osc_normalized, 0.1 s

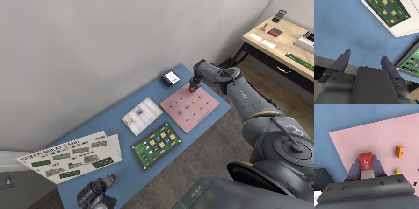R 458 -622 896, 1 0 -100, -100 -2 -1, 34. L 276 250 960, 0 0 -100, 17 -99 0, 94. Base. Camera 209 -38 1737, 34 -27 -90, -61 -79 0

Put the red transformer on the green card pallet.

[-0.001, 0.000, 0.043, 0.000, 0.000, 0.000, 0.46, 0.000, 0.000, 0.000, 0.000, 0.000, 0.000, -1.00, 0.000, 0.000, 0.000]
